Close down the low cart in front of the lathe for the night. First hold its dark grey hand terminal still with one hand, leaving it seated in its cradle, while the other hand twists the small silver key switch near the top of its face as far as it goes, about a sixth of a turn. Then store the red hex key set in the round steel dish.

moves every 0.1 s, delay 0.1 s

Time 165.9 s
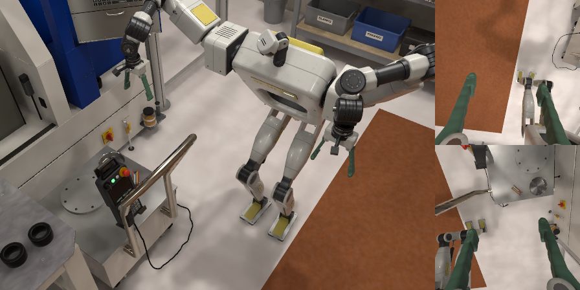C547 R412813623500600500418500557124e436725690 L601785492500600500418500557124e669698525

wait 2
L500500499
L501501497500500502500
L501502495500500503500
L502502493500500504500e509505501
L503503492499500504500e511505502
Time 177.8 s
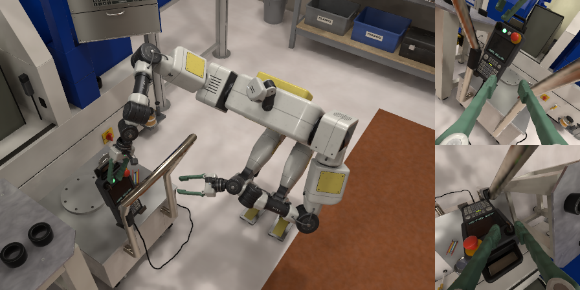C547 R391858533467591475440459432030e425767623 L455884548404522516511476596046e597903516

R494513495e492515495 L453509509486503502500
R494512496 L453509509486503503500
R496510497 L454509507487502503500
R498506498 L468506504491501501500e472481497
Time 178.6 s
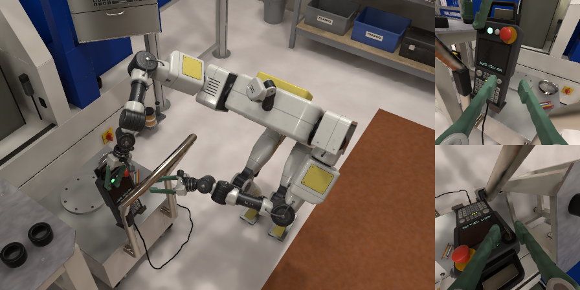C547 R388865531467591474440459432030e421773621 L426890553404522516517505598046e572889515

R500502499 L494502501499501500504e492484487
R499505499 L478505503497501501500e480484502
R497507499 L463508505496501501500e468480512
R496508499 L459509507e466480519
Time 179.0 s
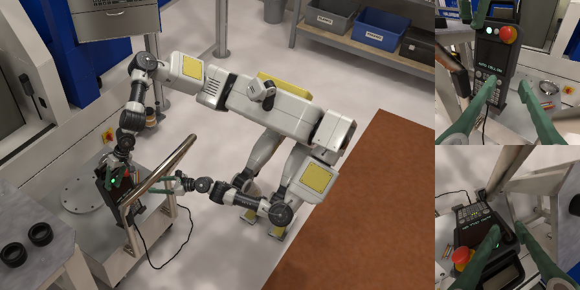C547 R387866531467591475440459432030e421774620 L420891554404521516518508598050e564880512

R496508498 L464509505499500500500
R497507497 L472506504
R498507498 L478505504
L482504504500500499503
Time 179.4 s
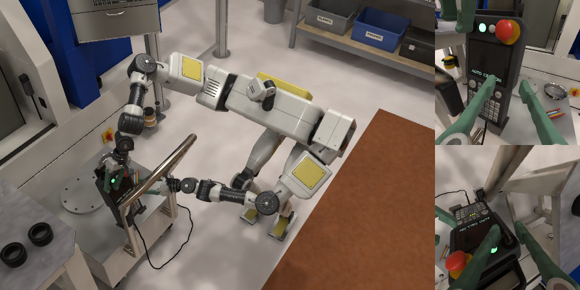C547 R386869530467591475440459432030e421776619 L406894555404521516519510598050e555875519

L486503504500500499503
L493501503500500500503
R500500500 L498500501500499500497
hold
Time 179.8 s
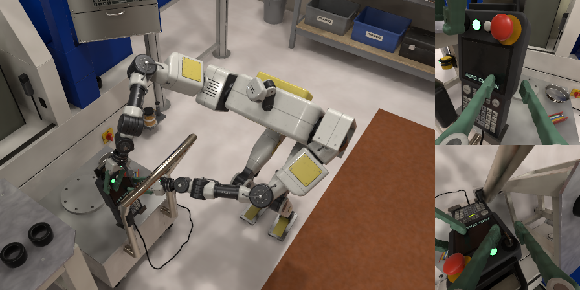C547 R386870530467591474440459432030e420776618 L400895557404522517519510598053e549872525

L500500500500500500476
L500500500
hold
hold
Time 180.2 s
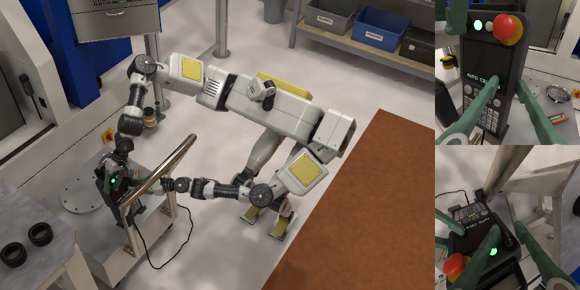C547 R386871530467591474440459432030e420776618 L401895556404522516518510598035e549872525

hold
hold
R500500500500501500470
hold
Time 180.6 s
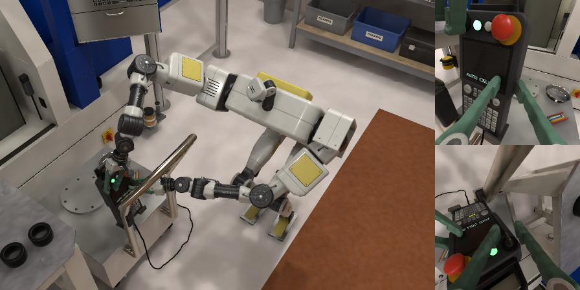C547 R386870530467591475439459432030e420776618 L401895557404522516519510598030e550872525

hold
hold
hold
hold
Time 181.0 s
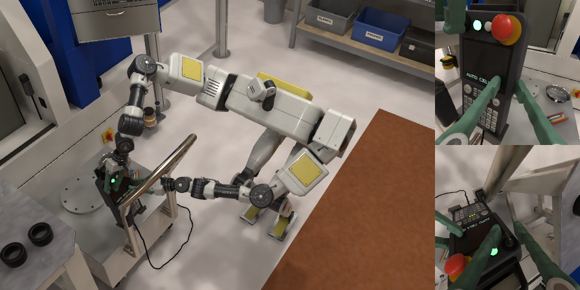C547 R386870530467591475439459432021e420776618 L401895557404522516518510598030e550872525

hold
hold
hold
hold
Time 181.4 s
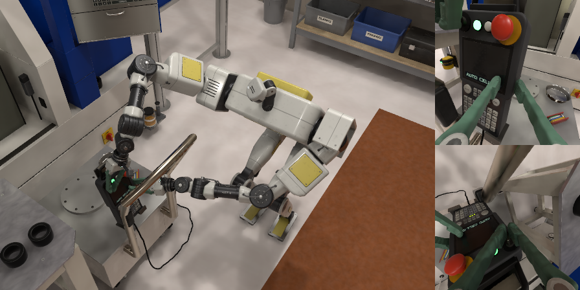C547 R386871529467591475439459432003e420776618 L401895557404522516518510598030e550872525

R499500500499500501500
R499500500495501504500
R498499500491503507500
R498499500488504509500
R499499499486504509500
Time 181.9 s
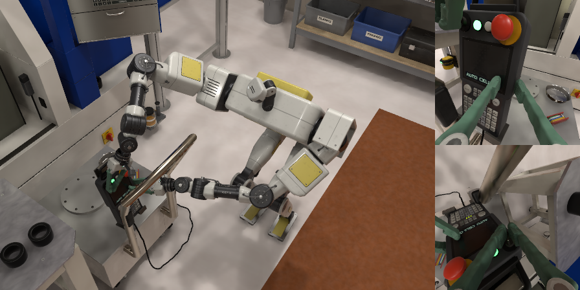C547 R385870529459585467441448438003e418778624 L401895557404522516518510598029e550872525

R499499499486504509500
R499499499486505510500
R499499499485505510500
R499499500485504510500
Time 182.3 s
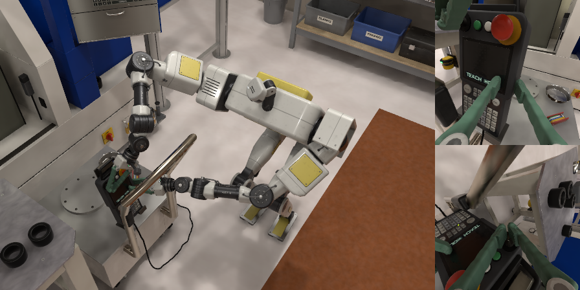C547 R385870529446571454447429454003e416780629 L401895557404522516518510598029e550872525

R499499500487504509500
R500499500488504508500
R500499500490504506500
R499499501492503505500
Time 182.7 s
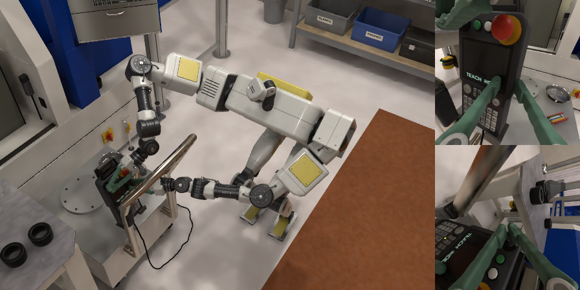C547 R385869528433548444457413476003e413787630 L401895557404522516518510598029e550872525

hold
hold
hold
R500500501500500500518
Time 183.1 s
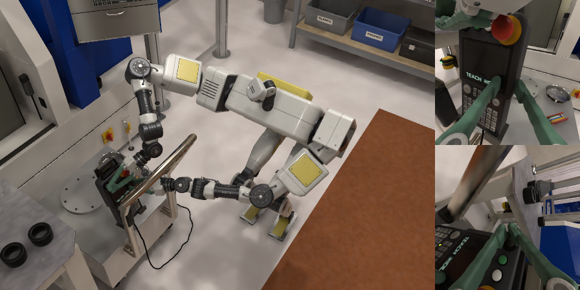C547 R385869528430544443460411481003e413788630 L401895557404522516518510598029e550872525

hold
R499500500
hold
hold
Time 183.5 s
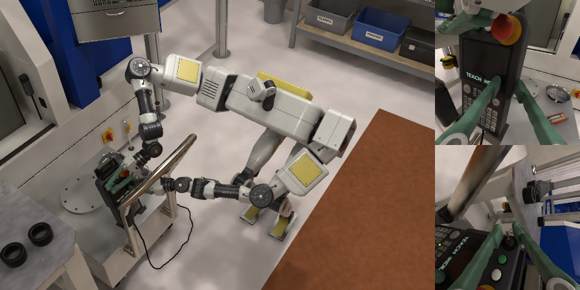C547 R384869528430543443460410481024e413788630 L401895557404522516518510598029e550872525

R500501500
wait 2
R512493506 L503499500500500500519
R525485512500500499500 L509498499
R533479521501501497500 L518496496
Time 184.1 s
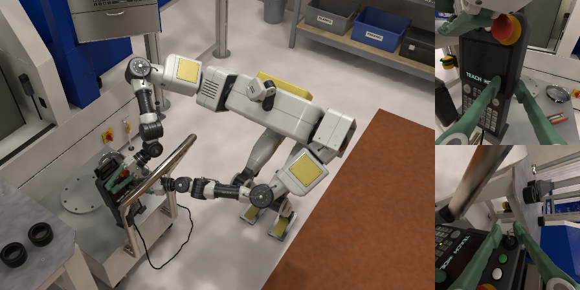C547 R386868529430544443460411481024e413787630 L401895557404522516518510598029e550873524

R534479529503503494500 L526494495e521510476
R532483537505505491500 L534493493e527511471
R529487542506506489540 L540491493
R526492545507506487540 L544491493
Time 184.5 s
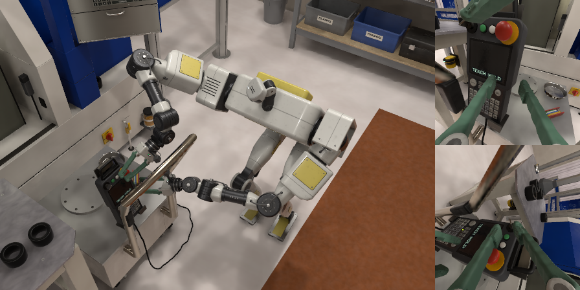C547 R401860541433551446452415479024e418776631 L412893554404522515518510598048e559877515

R523500547508506486540e512477531 L545490493
R516514547509506486540e509484532 L546488493
R509527545508506486540e503497533 L547487492
R502536541507506486540 L546488492e537503475
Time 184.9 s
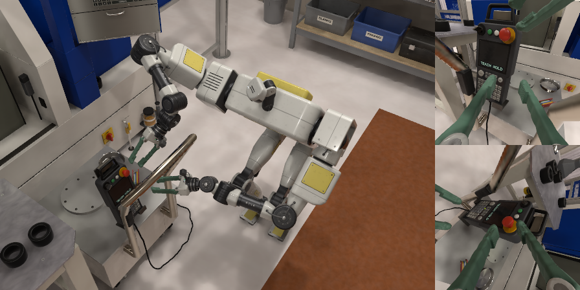C547 R410860561441568457435428475044e422768644 L432888551404522515518510598048e575882504

R498540539507505487500 L546489492e538501477
R496541537507504488500 L546490492e539501479
R495542535506504489500 L545490492
R493543533506504489500 L540491493
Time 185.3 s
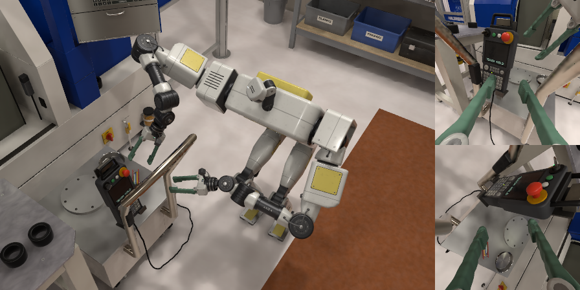C547 R410877578453582469421445474084e418778659 L452883548404522516518510598048e591883494

R490543533506504490500 L534493494
R488543531505504491500 L525496496
R487543529505504491500 L517497497
R486544528505503491500 L508498498
